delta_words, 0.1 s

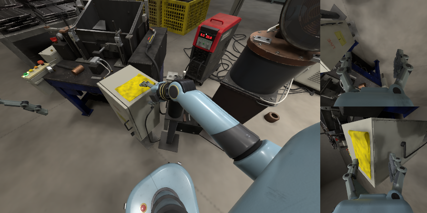R -66 389 355, -59 62 52, 46 78 -42, 78. L -437 309 155, 0 100 0, -84 0 -55, 104. Camera 1208, 0 82 58, 100 0 0

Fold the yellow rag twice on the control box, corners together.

R down 8 L right 1 down 9
